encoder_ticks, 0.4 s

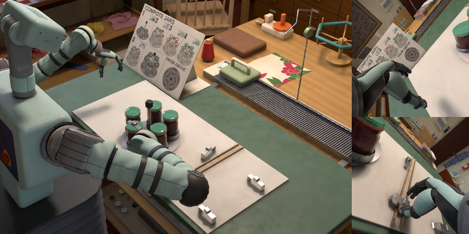R joints 55 57 -75 131 59 -111 140, 398 -178 52, 0 0 -100, 96 -27 0, 33, tips 13 17 104, 18 62 105, 3 63 105. L joints 28 47 2 111 79 -110 53, 508 340 175, 0 0 -100, -100 8 0, 72, tips 13 3 104, 18 -82 105, 4 -81 105. Torso joints 259. Base. Camera -345 -1130 1195, 50 63 -60, 77 -63 -1
2670,2699,1192,3541,2720,785,3639,33,13,17,104,18,62,105,3,63,105,2370,2581,2065,3312,2948,802,2649,72,13,3,104,18,-82,105,4,-81,105,259,0,0,2048

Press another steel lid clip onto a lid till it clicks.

2667,2694,1190,3536,2714,787,3639,17,13,25,104,18,55,105,3,53,105,2370,2581,2065,3312,2948,802,2649,73,13,3,104,18,-82,105,4,-82,105,259,0,0,2048
